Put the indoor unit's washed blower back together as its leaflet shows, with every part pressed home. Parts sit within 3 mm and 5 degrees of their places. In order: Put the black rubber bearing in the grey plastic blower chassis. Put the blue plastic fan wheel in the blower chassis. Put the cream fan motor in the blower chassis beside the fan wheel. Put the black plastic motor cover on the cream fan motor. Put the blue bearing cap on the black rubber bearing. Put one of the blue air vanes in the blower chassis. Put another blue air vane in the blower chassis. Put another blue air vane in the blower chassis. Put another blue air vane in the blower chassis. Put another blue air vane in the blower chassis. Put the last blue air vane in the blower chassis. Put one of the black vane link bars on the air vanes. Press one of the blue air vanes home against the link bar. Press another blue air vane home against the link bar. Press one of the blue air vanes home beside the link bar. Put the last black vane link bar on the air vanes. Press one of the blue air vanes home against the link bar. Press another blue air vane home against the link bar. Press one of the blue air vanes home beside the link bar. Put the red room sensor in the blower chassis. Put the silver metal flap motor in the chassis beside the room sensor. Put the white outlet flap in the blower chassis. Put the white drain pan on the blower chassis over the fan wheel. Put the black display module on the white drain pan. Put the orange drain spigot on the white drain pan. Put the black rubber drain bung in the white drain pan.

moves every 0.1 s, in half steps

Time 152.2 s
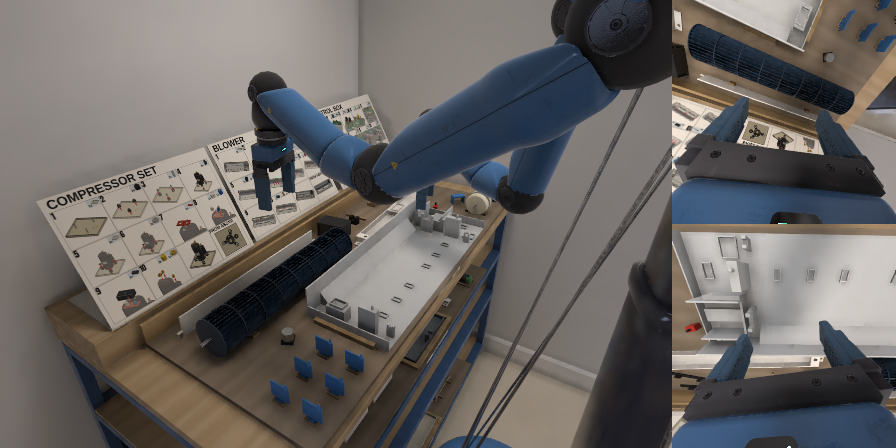C527 R560629530500600500459500409094e597594463 L461595464500600500459500409094e512559406

hold
B500497499
B499491495
B498482491
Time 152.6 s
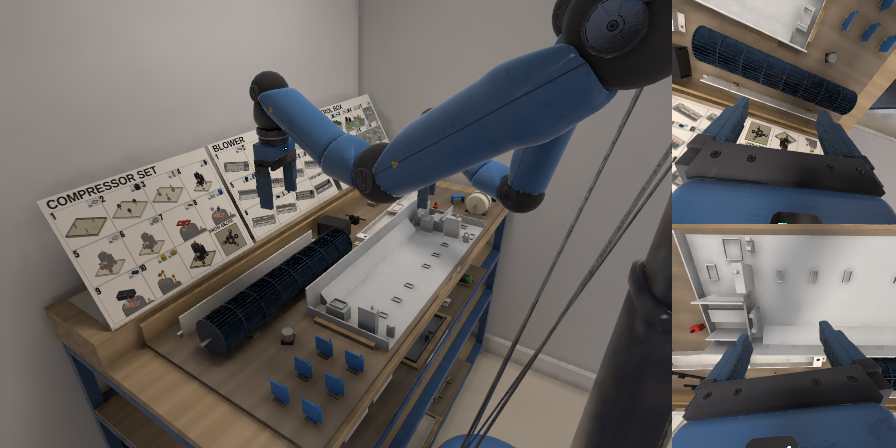C527 R562629532500600500458501409094e598594465 L463595466500600501458501409094e513559408

R504502505 B497473487
B496465483
B495459480
B494455478
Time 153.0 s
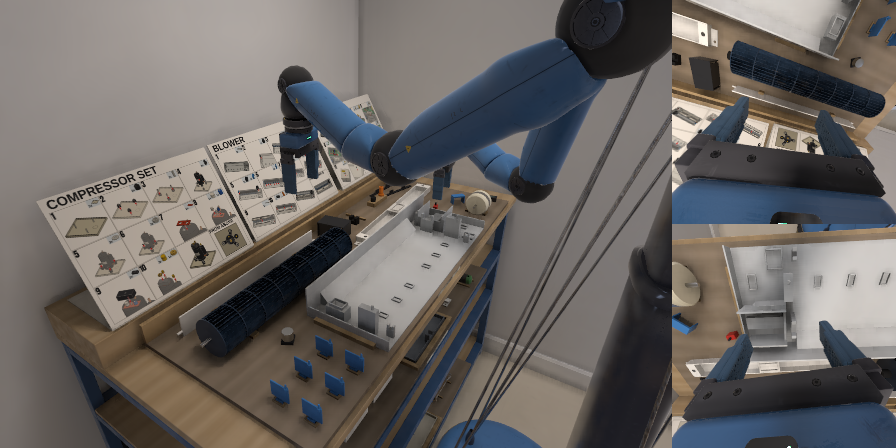C527 R579629549500600500453500412094e609594478 L476595489500600500453500412094e521559425

B494453477
B494452476
B494453476
B494456477
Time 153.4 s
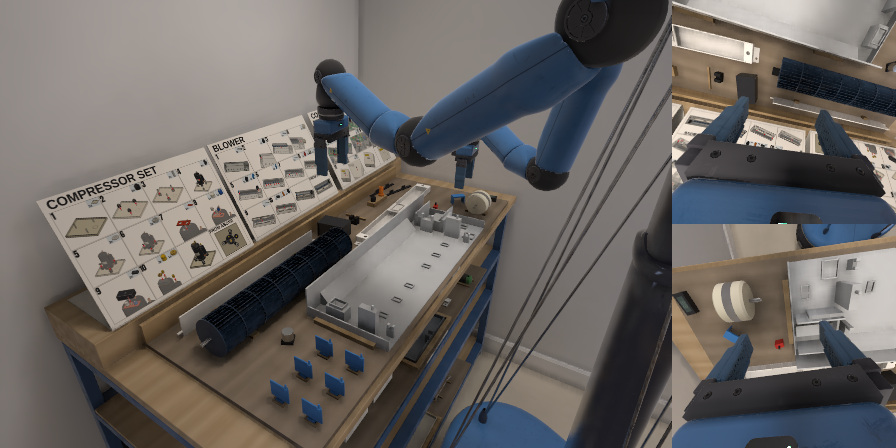C527 R602629568500600500447500415094e627594495 L495595516500600500447500415094e535559449

B495460480
B496465483
B497472486
B498481490
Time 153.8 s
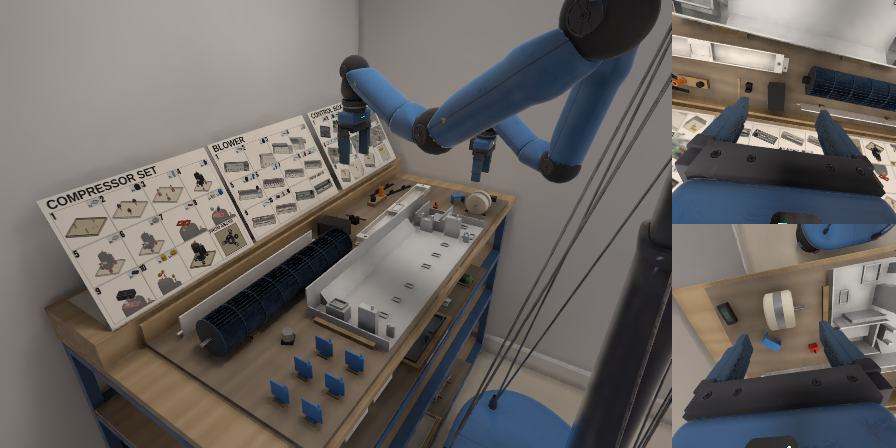C527 R619630581500600500443499418094e641594507 L509595534499600500443500418094e547559466

B499490495
hold
hold
hold
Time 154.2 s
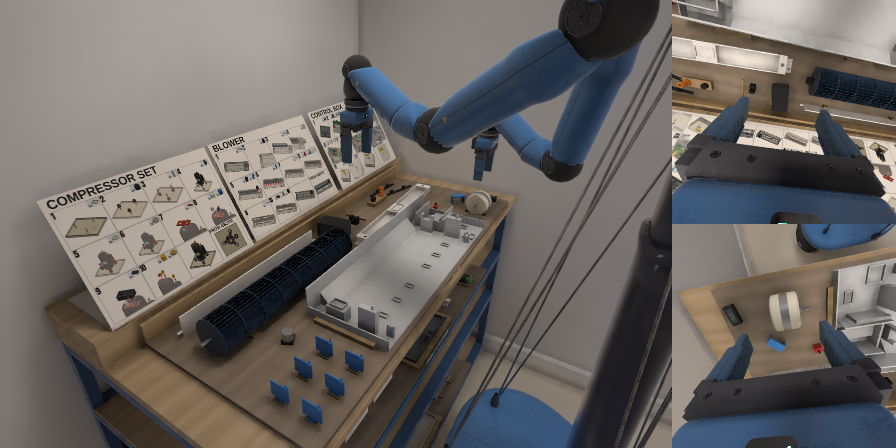C527 R620629581500600500442500418094e643594508 L510595534500600500443500418094e549559468

hold
hold
hold
hold
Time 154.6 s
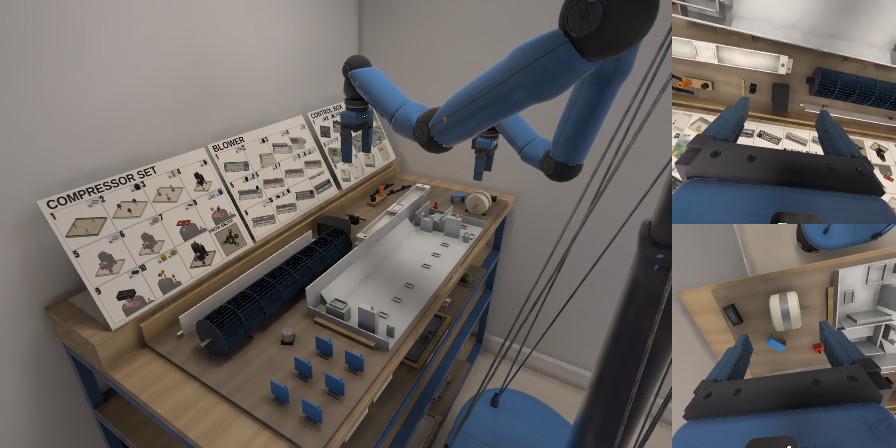C527 R620629581500600500442500418094e643594508 L510595535500600500442500418094e549559468

hold
hold
hold
E509498
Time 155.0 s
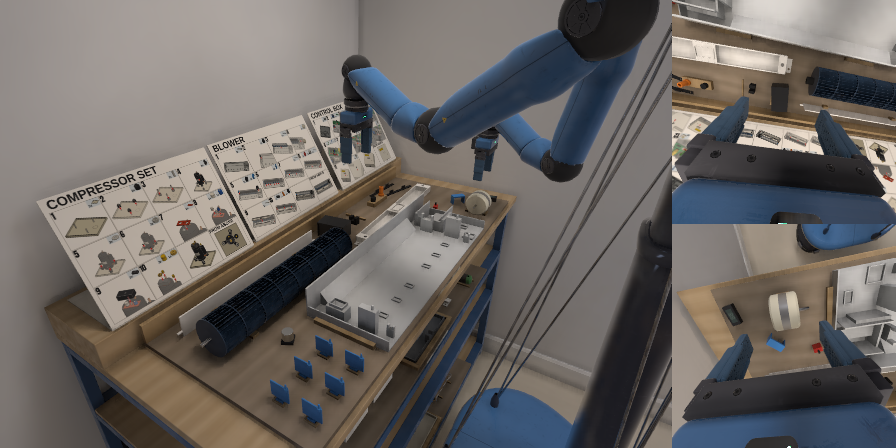C527 R620629581500600500442500418094e643594508 L510595534500600500443500418094e549559468

E533494
E565489
E593484
E604482
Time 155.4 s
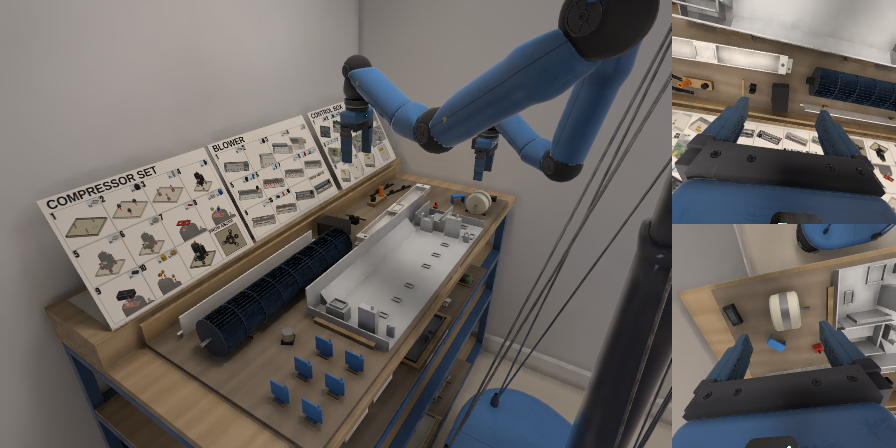C527 R620629581500600500442500418094e643594508 L510595535500600500442500418094e549559468

E594484
E565489
hold
hold
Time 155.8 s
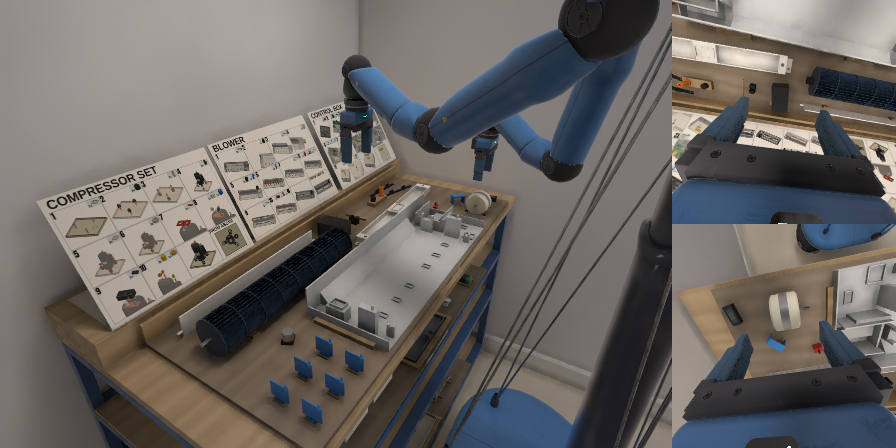C527 R620629581500600500442500418094e643594508 L510595535500600500443500418094e549559468

hold
hold
hold
hold
L483494507503502505500
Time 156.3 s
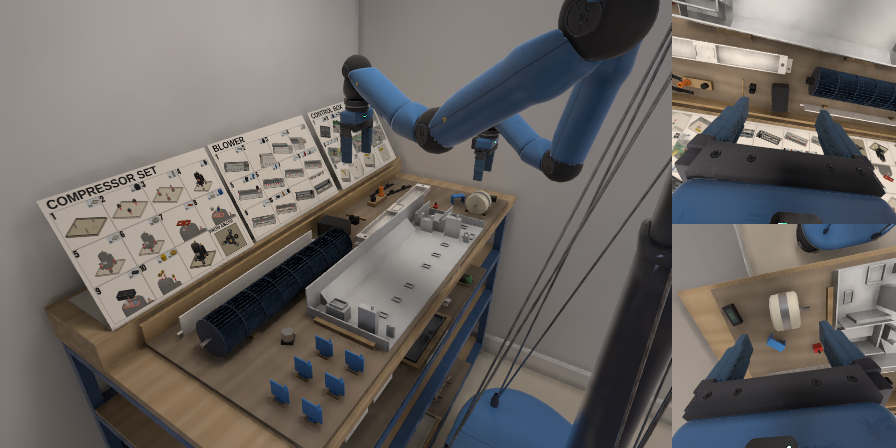C527 R620629581500600500442500418094e643594508 L510595535499600501442500418094e549559468

L462488515506502513500
L446484521511504519500
L435482526515504524500
L428478527514504527500
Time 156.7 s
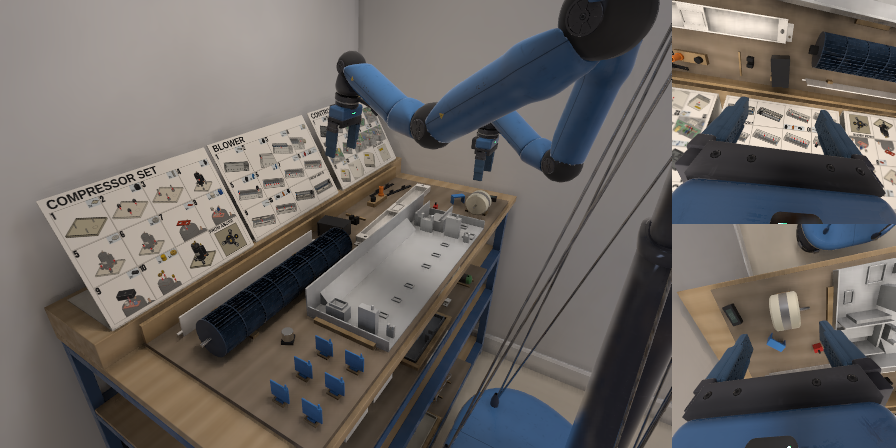C527 R620629581500600500442500418094e643594508 L497591540484598509440498420094e547557469

L426474528514506527500
L428472529516506526500
L428474529516506526500
L428476529516506526500
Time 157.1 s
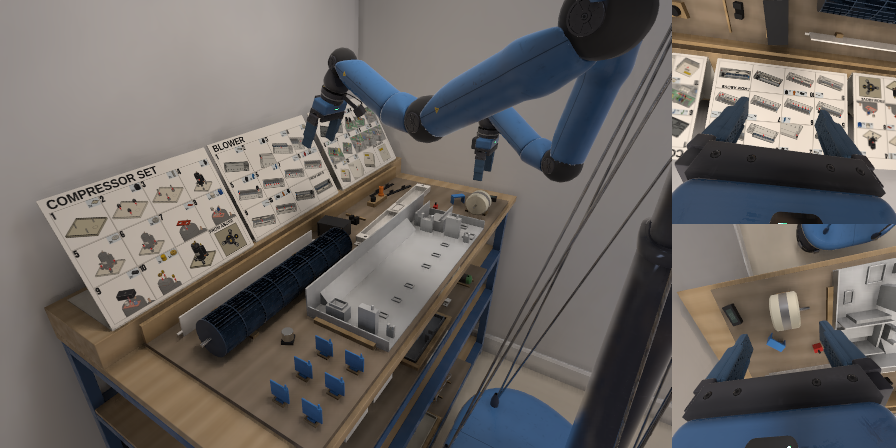C527 R620629581500600500442500418094e643594508 L481586546467592521437495422094e543553470

L429476531516506526500
L430476530516504526500
L429474528516504526500
L426470528514506527500
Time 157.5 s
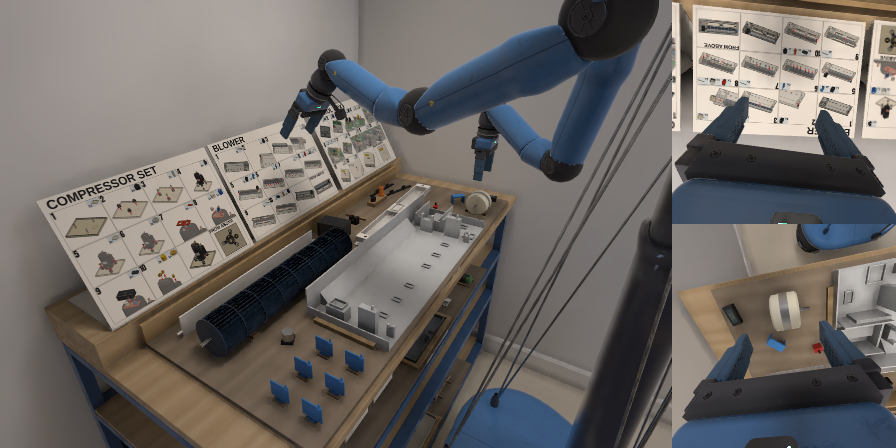C527 R620629581500600500442500418094e643594508 L467581552453583531436492424094e540549470

L428470527514506527500
L430468525517506527500
L433470526516506526500
L446476524512504521500
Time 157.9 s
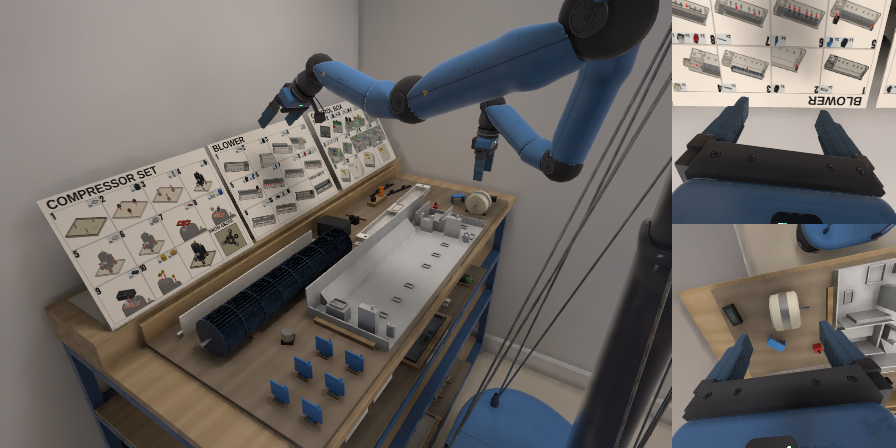C527 R620629581500600500442500418094e643594508 L450574559439567542434487426094e535543471

L461484518510502515500
L481494508507502510500
hold
L500500500
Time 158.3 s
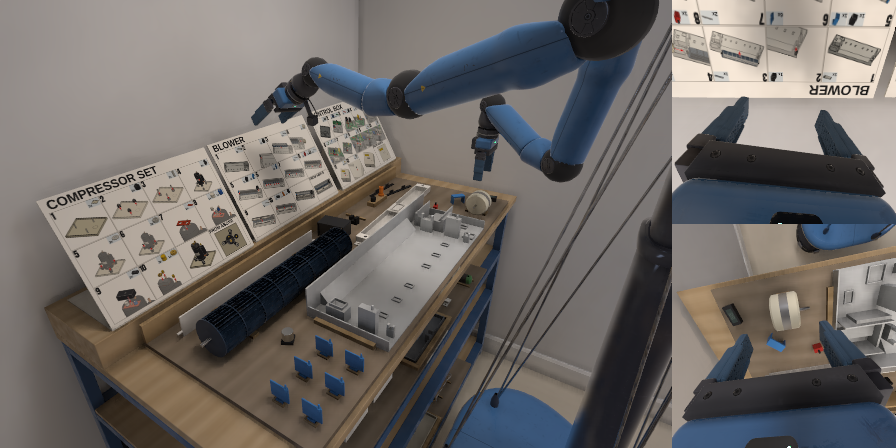C527 R620629581500600500442500418094e643594508 L446573560435561545434486426094e533541471

hold
hold
L508512497
L517528493
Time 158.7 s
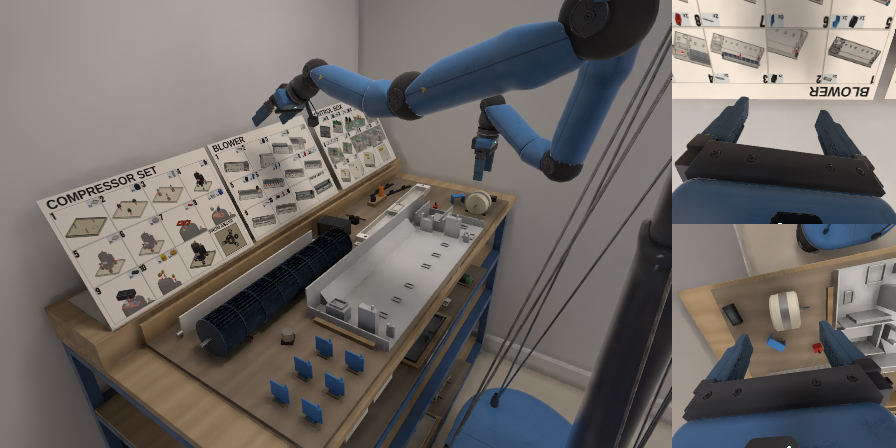C527 R620629581500600500442500418094e643594508 L447575560435561546434486426094e534541471

L526544489
L532554487
L537560486
L538556488
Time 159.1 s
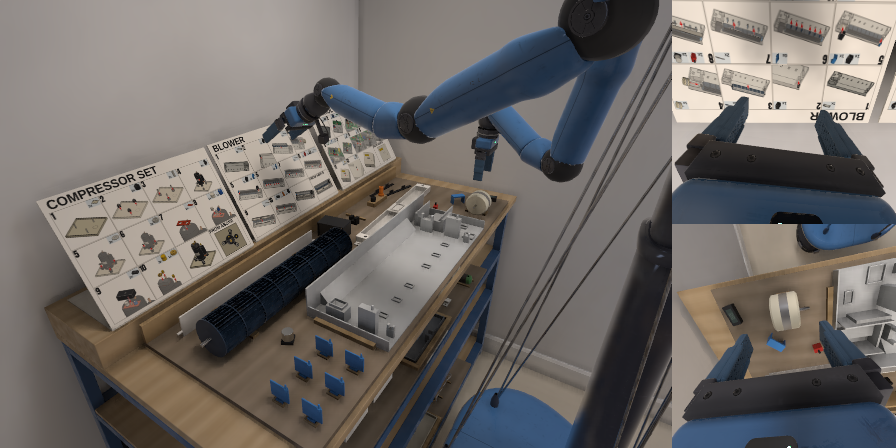C527 R620629581500600500442500418094e643594508 L454587557435561545434486426094e539553467

L532546490
L521532492
L512516496
L504504499
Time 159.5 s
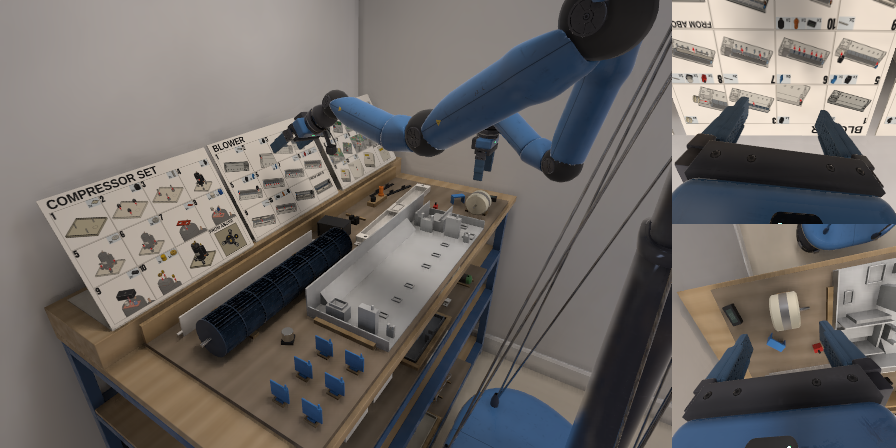C527 R620629581500600500442500418094e643594508 L458592556435561546434486426094e543559464

hold
hold
L508518504
L517536510
L527552510
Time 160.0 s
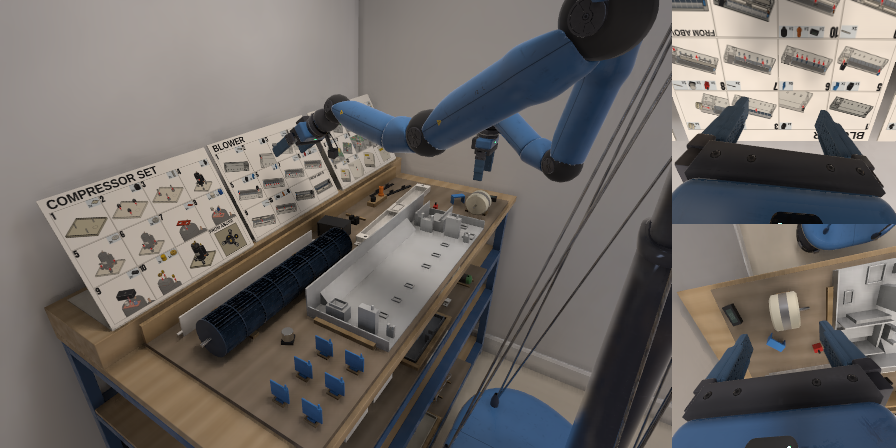C527 R620629581500600500442500418094e643594508 L460597557435561545434486426094e544559465

L534562510
L537568511499500498500
L536562513
L528550512
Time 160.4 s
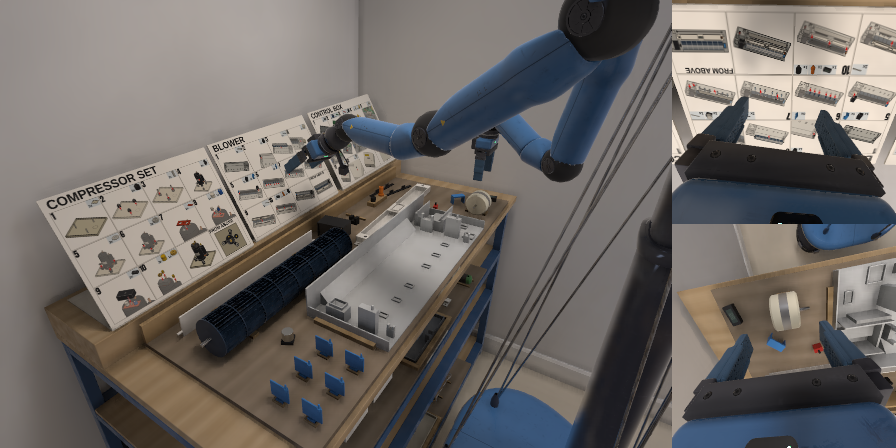C527 R620629581500600500442500418094e643594508 L468611560436562545434486426094e547560467

L517536507
L510520503
hold
hold
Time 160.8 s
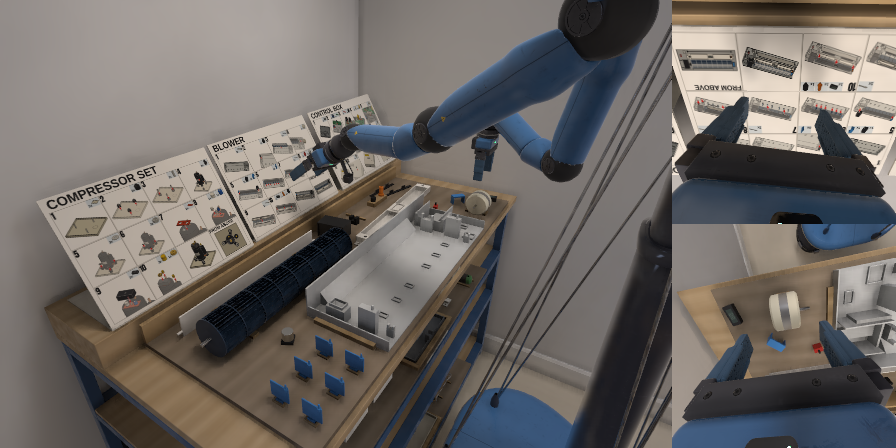C527 R620629581500600500442500418094e643594508 L470616561436562545434486426094e548559468

L500498500
hold
R500498500 L503498500500500500495
R494486502503502505500 L520496501498498494500
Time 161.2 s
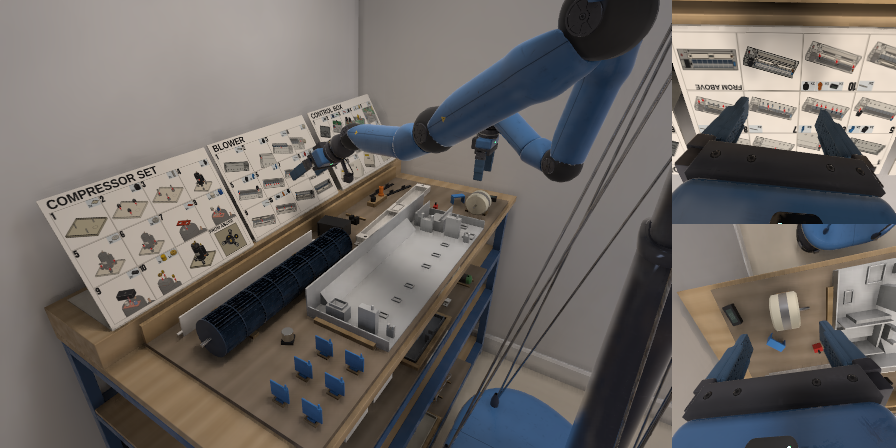C527 R620629581499600500442500418094e643594508 L471616561436562545434486426094e548559468

R489470505507504510500 L542496497494496487485
R487452506511506512500 L565494495492496481500
R483440510513508515500 L583492495490496475475
R482436513514510517500 L589492494487496475500
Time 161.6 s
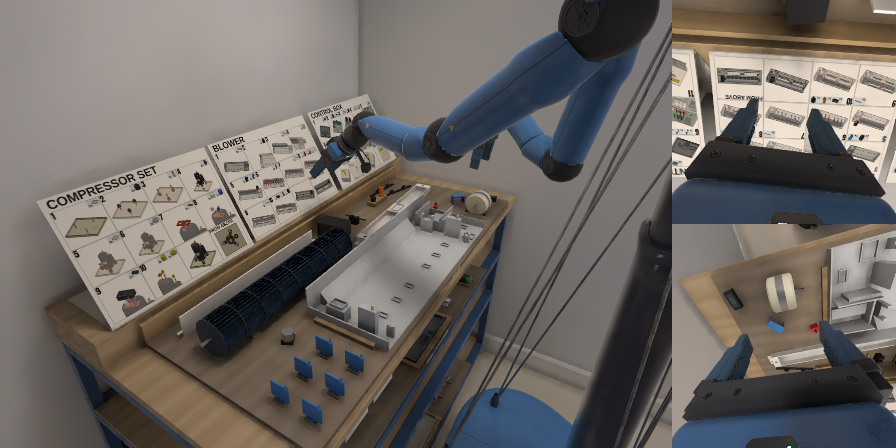C527 R616618583489599510438501422094e643594508 L486615560445574539435491424069e553564467

R480438514516508518500 L589490494487494475491
R480440514514508517500 L589488494486494473500
R482440516514508517500 L590484495488494472491
R482440516514508517500 L589484498489494474500
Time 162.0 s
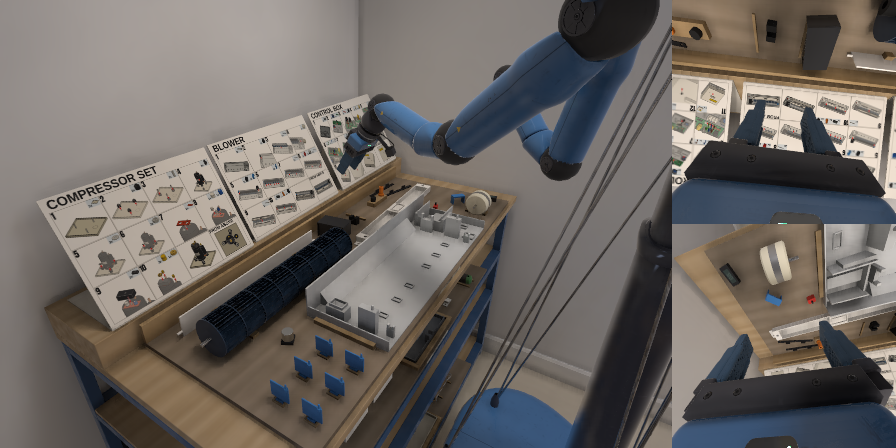C527 R612604586478595522433501426094e643594510 L506612559460587529437497422051e559565468

R482440513513508515500 L585488496487494475494
R485448510510506515500 L570490495489496478500
R487460506508504511500 L551494496491496484500
R492478503 L528496498496498491500
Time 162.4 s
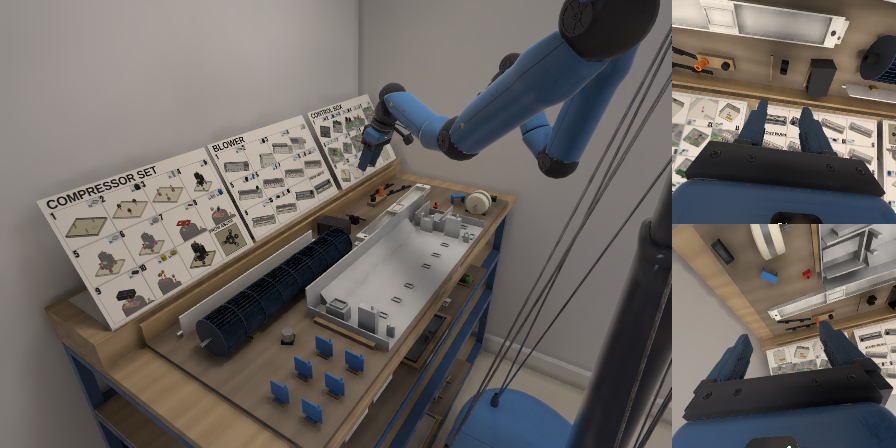C527 R609594588470591530430500429094e642593513 L520610558472593522439500421044e562564470

R498494501501502502500
R500500500 L499502498499500498500
hold
L500498500
hold
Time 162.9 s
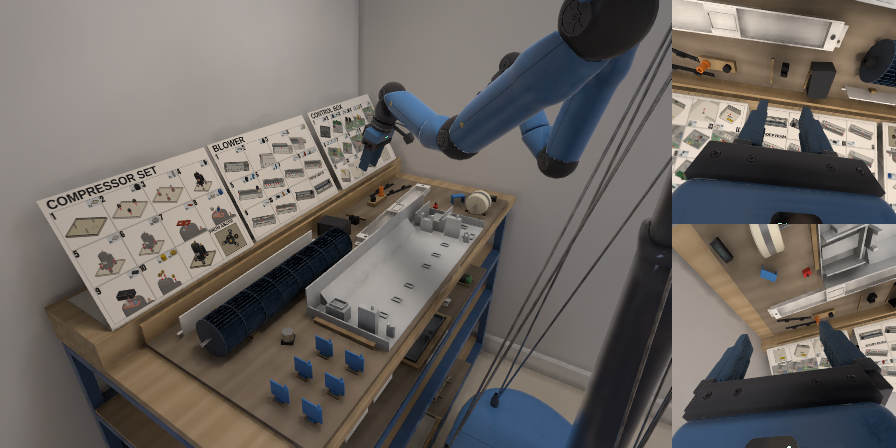C527 R609594588470590530429500429094e642593513 L520610558473594521439500421044e562564471

hold
hold
R503500500
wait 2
L503498500
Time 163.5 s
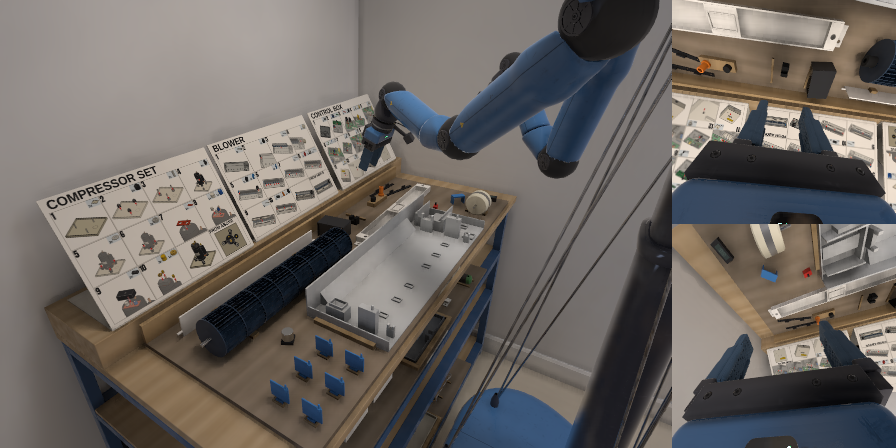C527 R609594589470590530429500429094e642593513 L520610558473594521439500421044e562564471

R499498498
B502500500
B508500500
B516500500
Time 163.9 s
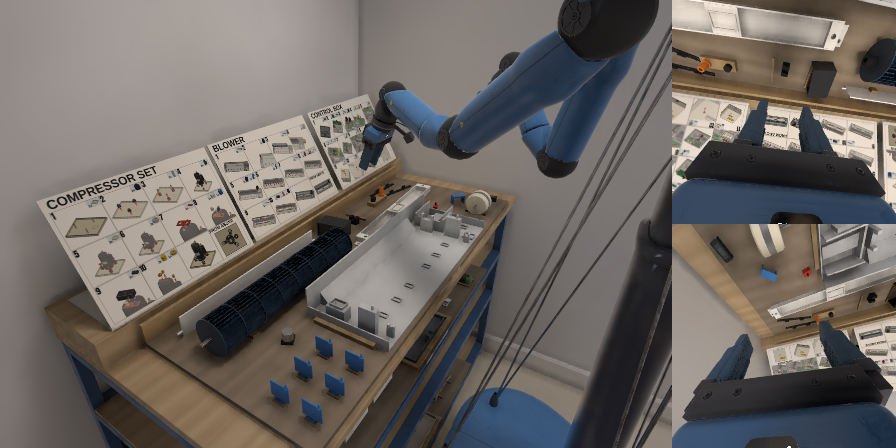C527 R609593589470590530429500429094e641593514 L520610558473594521439500421044e561564472

B519500500
B516500500
B508500500
hold
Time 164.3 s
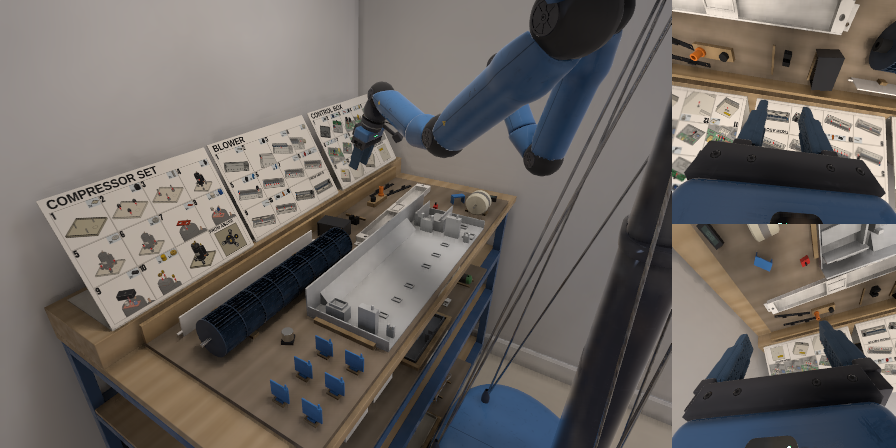C527 R601594594470591530429500429094e636593518 L513611563473594521439500420044e556564475

hold
R511494492
hold
hold
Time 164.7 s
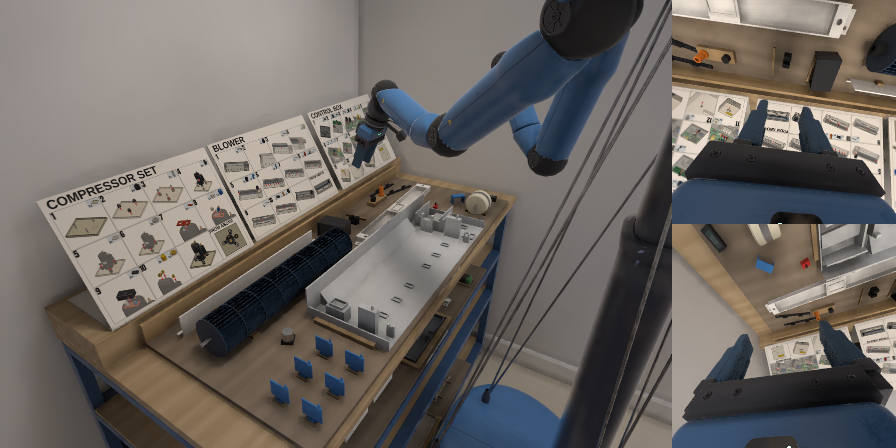C527 R604593592470590530429500429094e636593517 L515609562472594521439500421044e556564475

hold
hold
hold
hold
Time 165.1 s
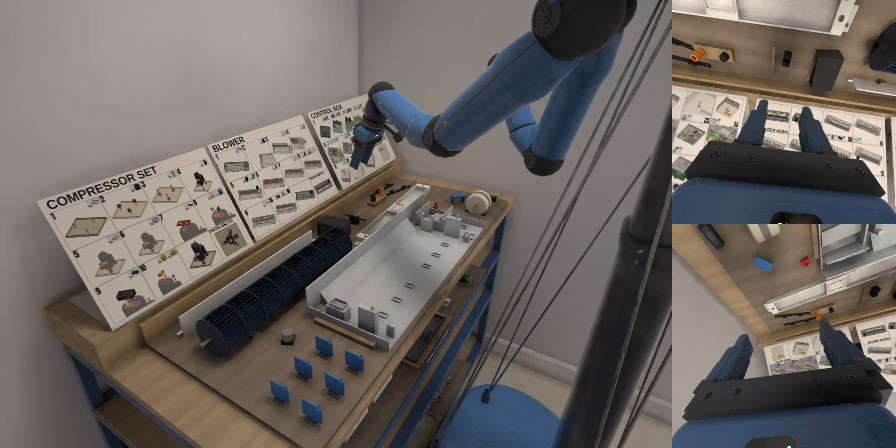C527 R602594593470591530429500429094e636593517 L513610563473594521439500420044e556564475

hold
R502504499 L502504499
R498518501e500518500 L498518501e500518500
R497532502e500534503 L498534501e500534500
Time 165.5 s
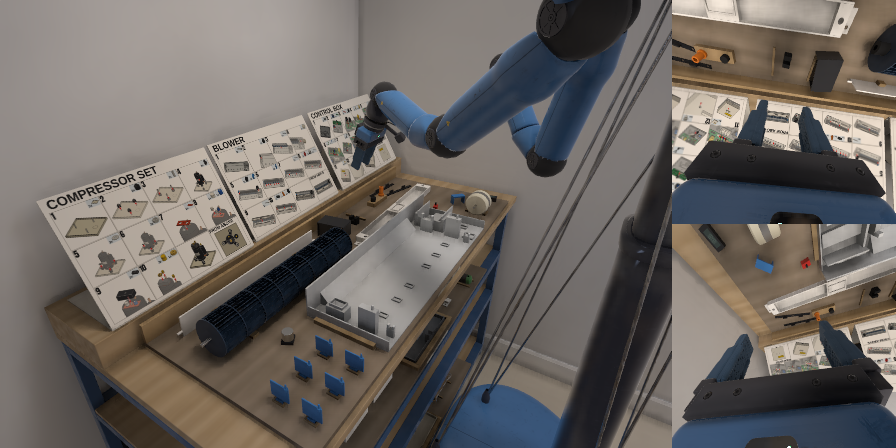C527 R603595593470590530429500429094e636594517 L514611562473594521439500421044e556565475

R498542501e500542500 L498544501e500542500
R500550500e503542493 L500550500e500542500
R502548499e501542494 L502546499e500542500
R502542499e500542497 L500542497e500542500
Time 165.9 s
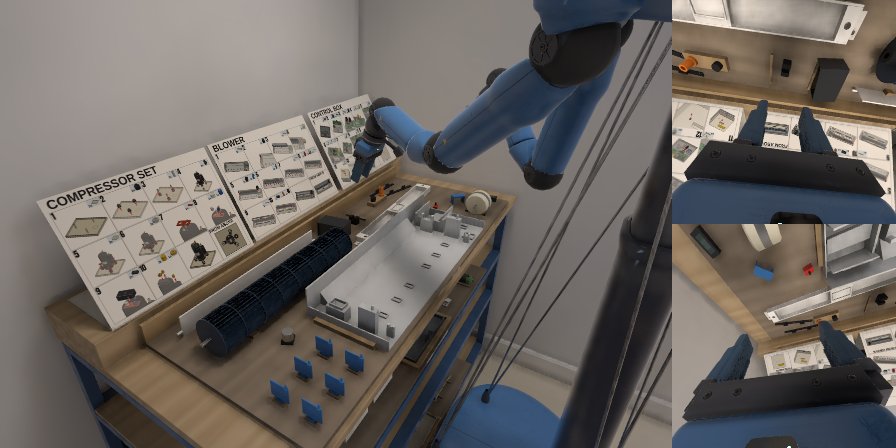C527 R603606593470591530429500429094e636604516 L514622563473594521439500420044e556574475

R502538499e500540500 L500538500e500540500
R500538500e500540500 L500538500e500540500
R498538501e498540501 L500538500e500540500
R500540500e500540500 L500540500e500540500
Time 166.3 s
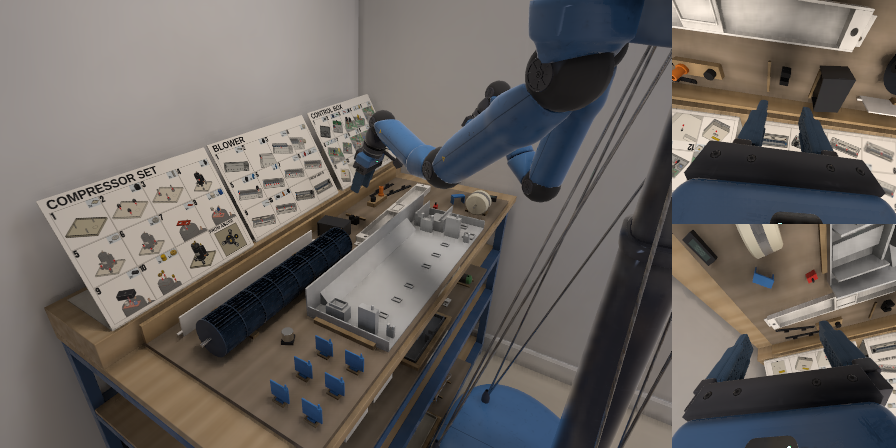C527 R603615593470590530429500429094e636613516 L514631562473594521439500421044e556583475

R502538499e500540500 L500540500e500540500
R502536499e500540500 L500538500e500540500
R499536498e498540501 L500536500e500540500
R499532498e497540507 L500530500e500540500
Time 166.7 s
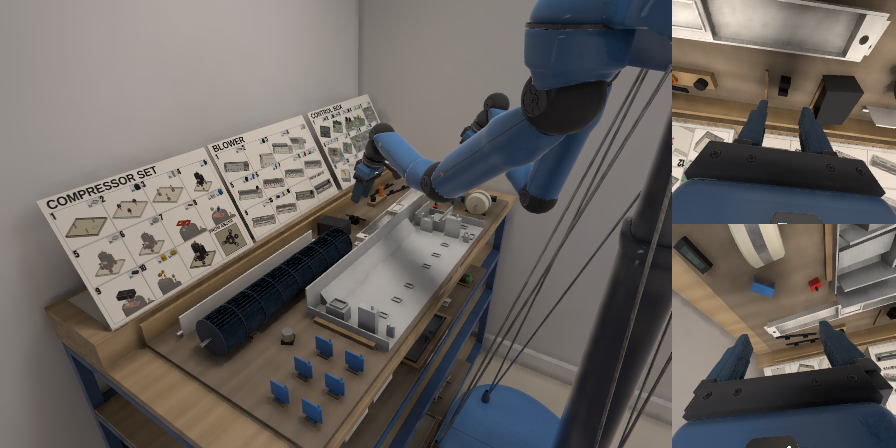C527 R603624593470590530429500429094e636622516 L514640563473594521439500421044e556592475

R500520500e497530510 L500518500e500530500
hold
hold
hold
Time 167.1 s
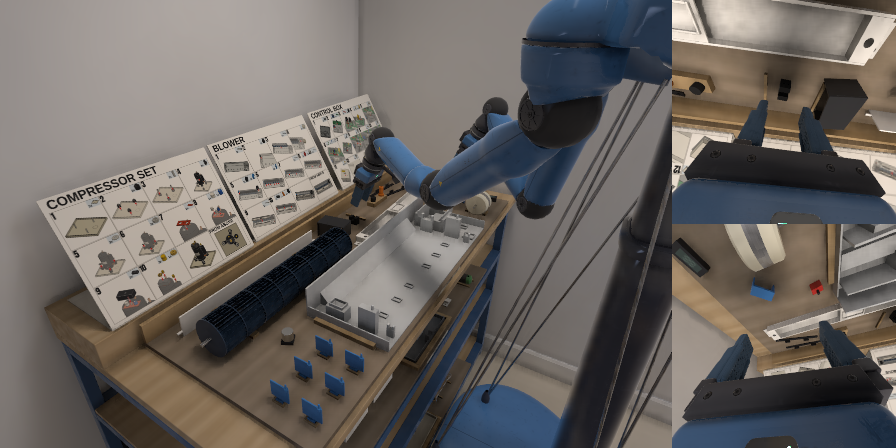C527 R603626593470590530429500429094e636626518 L514642563473594521439500421044e556596475

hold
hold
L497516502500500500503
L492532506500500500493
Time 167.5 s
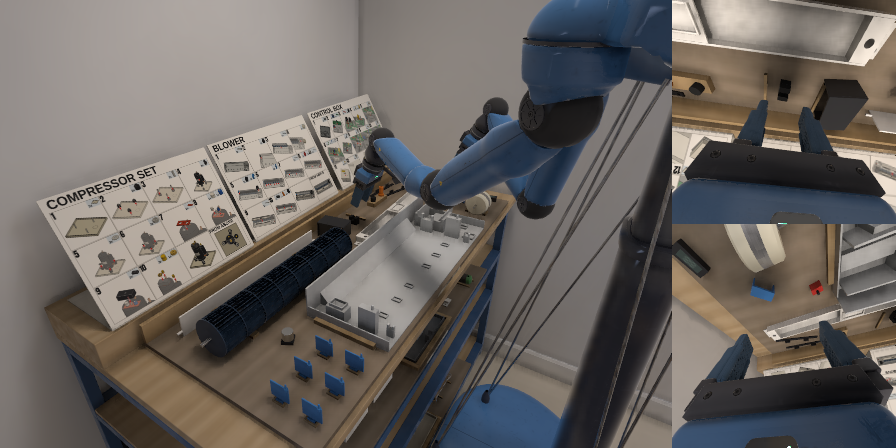C527 R603626593470591530429500429094e636626517 L514644563473594521439500421044e556596475

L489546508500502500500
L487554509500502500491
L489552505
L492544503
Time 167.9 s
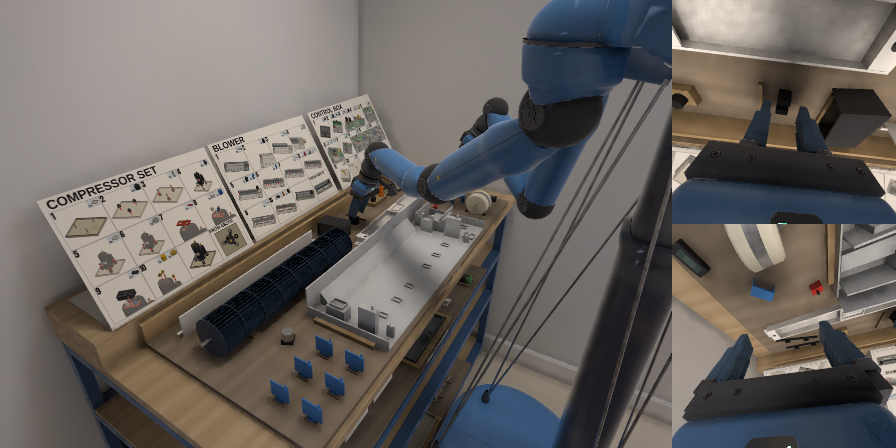C527 R603626593470590530429500429094e636626517 L511655564473594521439500421036e554593477

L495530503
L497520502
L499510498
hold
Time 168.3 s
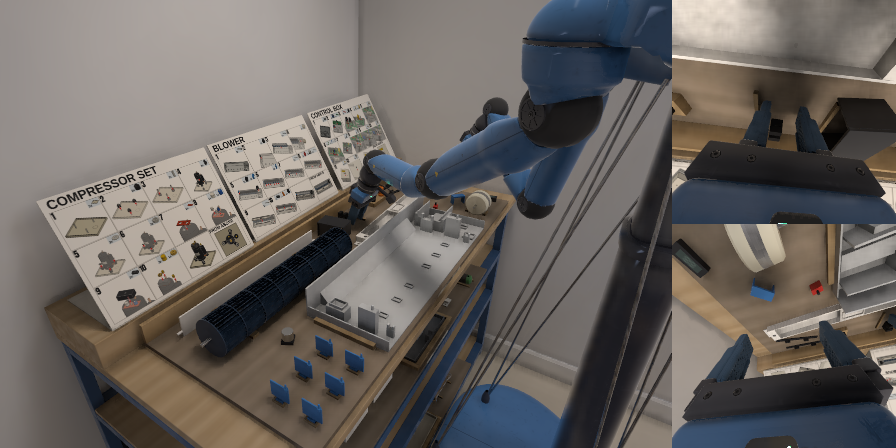C527 R603626593470590530429500429094e636626517 L510660565473594521439500421036e553591479

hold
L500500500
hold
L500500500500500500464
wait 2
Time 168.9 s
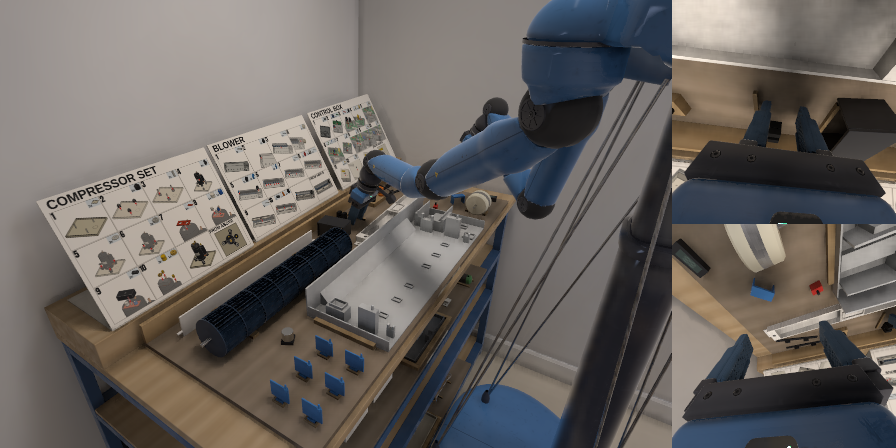C527 R603626593470591530429500429094e636626517 L510660565473594521439500421030e553591479

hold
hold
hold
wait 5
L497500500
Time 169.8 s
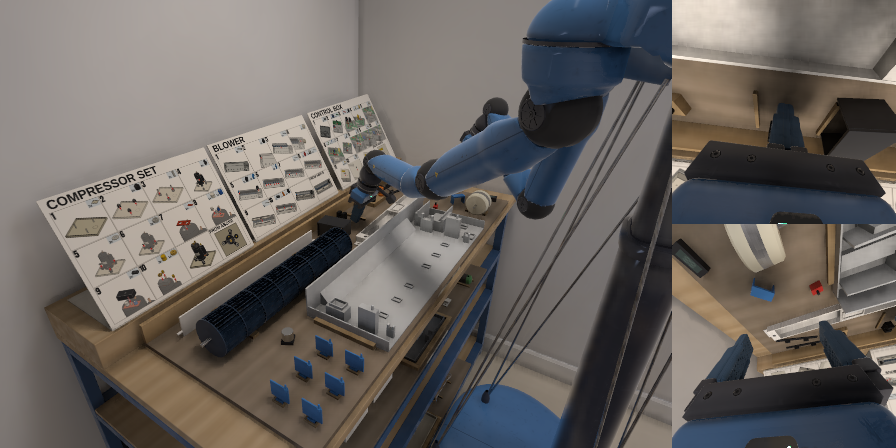C527 R603626593470591530429500429094e636626517 L510660565473594521439500421000e553591479

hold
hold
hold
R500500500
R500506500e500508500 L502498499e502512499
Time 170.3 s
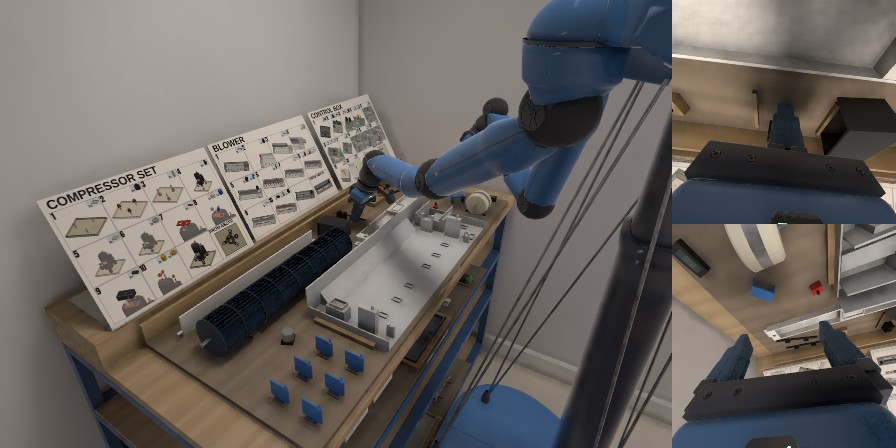C527 R603626593470590530429500429094e636626517 L510660565473594521439500421000e553591479

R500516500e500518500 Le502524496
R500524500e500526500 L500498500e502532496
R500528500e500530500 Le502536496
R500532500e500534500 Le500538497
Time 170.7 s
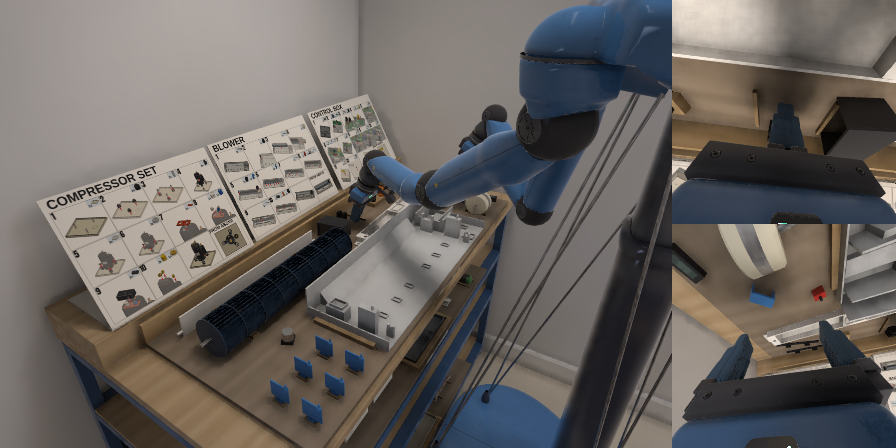C527 R603632593470590530429500429094e636631517 L510660565473594521439500421000e554597478

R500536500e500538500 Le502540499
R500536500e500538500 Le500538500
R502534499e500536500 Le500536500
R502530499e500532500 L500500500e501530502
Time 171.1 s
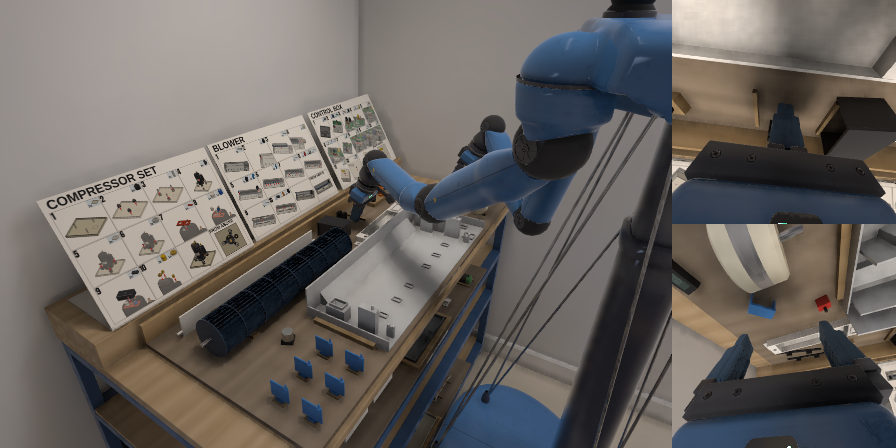C527 R603641593470590530429500429094e636639517 L510660565473594521439500421000e554606477

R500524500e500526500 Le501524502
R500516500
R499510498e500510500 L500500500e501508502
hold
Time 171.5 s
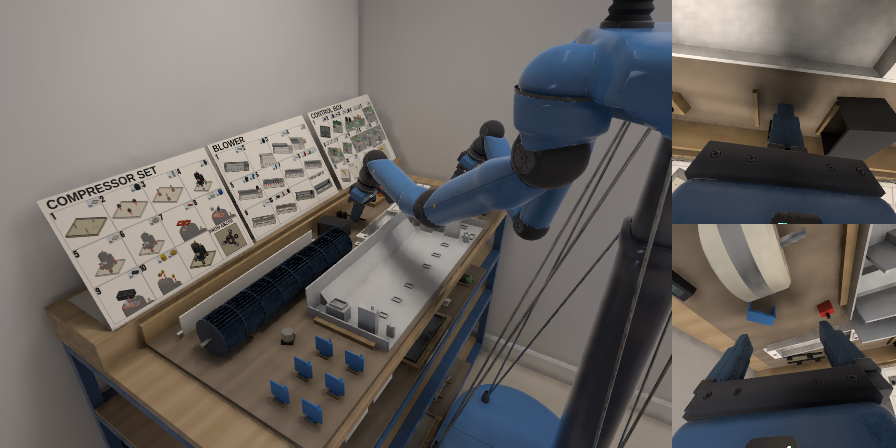C527 R603644593470591530429500429094e636643517 L510660565473594521439500421000e554609478

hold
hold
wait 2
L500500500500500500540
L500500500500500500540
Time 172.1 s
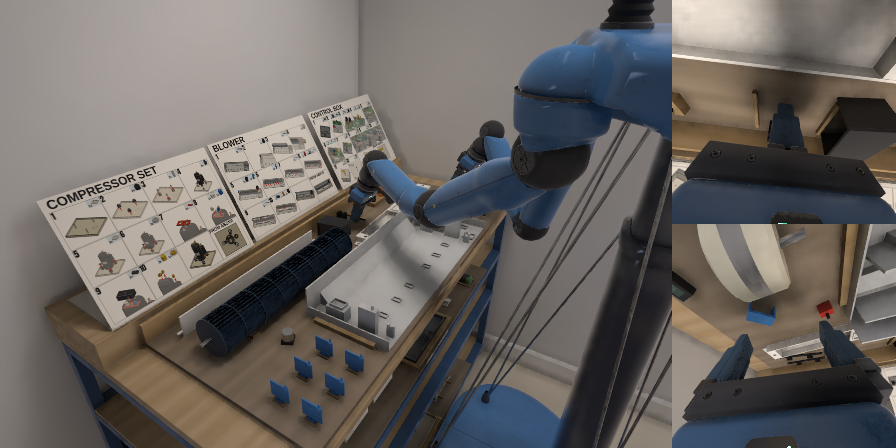C527 R603644593470591530429500429094e636643517 L510660565473594521439500421000e554610478

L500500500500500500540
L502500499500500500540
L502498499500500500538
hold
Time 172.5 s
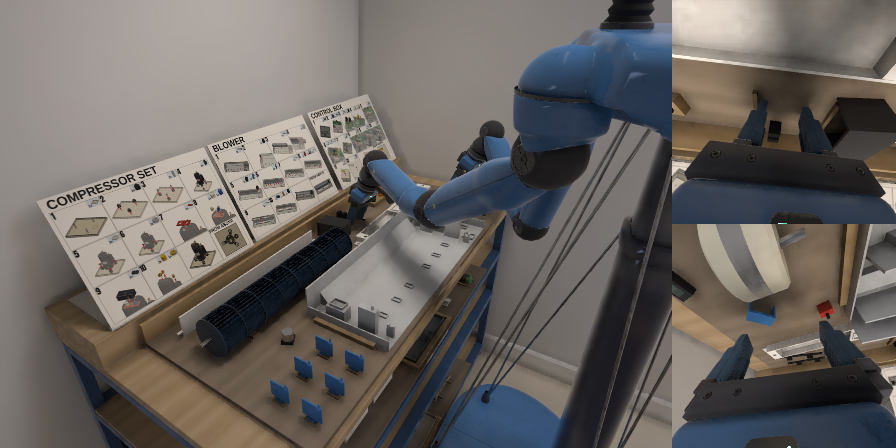C527 R603644593470591530429500429094e636643517 L510660565473594521439500421045e554610478

L500500500
hold
L497500502501500502500
L495498506
L491498509502500503500
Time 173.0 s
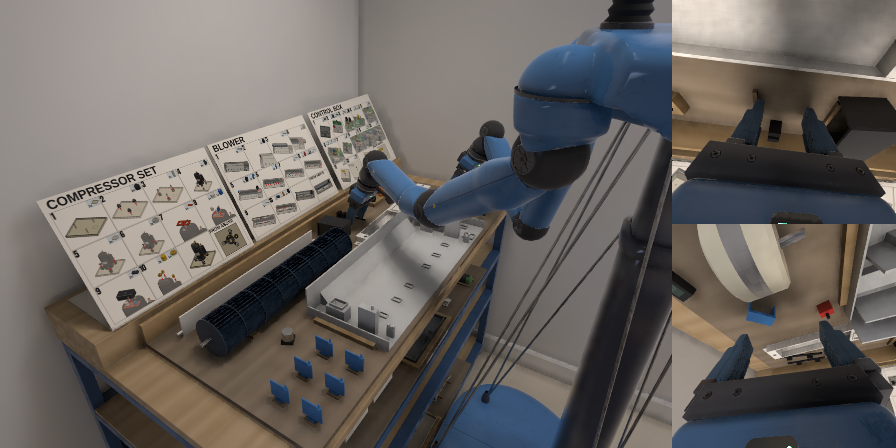C527 R603644593470591530429500429094e636643517 L509660565472594522439500421054e554609478

L491498509
L491498509502500503500
L493498510
L493498510502498503500
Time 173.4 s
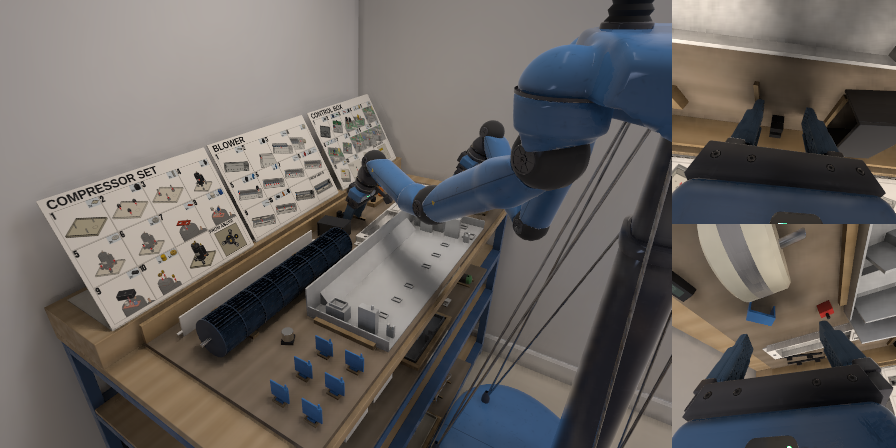C527 R603644593470590530429500429094e636643517 L507660568470593523439500421054e553607479

L491498509
L493498507502500503500
L493498507
L494498509504500502500
